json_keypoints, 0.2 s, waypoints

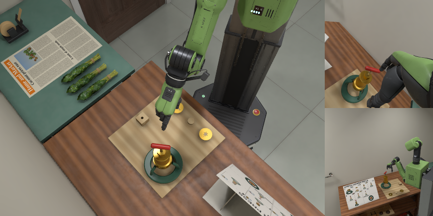R 520 -187 328, 5 0 -100, 99 -14 5, 54, tips 15 0 125, 15 94 126, 6 44 74, -10 40 66. Camera 912 -24 1271, -39 -19 -90, -36 93 -4
{"arm": {"points": [514.3, -187.0, 447.8, 483.7, -182.1, 326.1, 556.6, -192.4, 329.7], "thumb": [14.9, -0.1, 124.6], "index": [14.6, 93.7, 125.9], "middle": [6.2, 43.6, 74.1], "ring": [-9.8, 40.3, 65.7]}}

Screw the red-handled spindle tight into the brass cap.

{"arm": {"points": [492.2, -183.2, 450.7, 465.9, -178.4, 328.0, 538.9, -187.9, 334.2], "thumb": [14.9, -0.4, 124.6], "index": [14.5, 93.6, 125.9], "middle": [6.2, 43.6, 74.2], "ring": [-9.8, 40.4, 64.7]}}
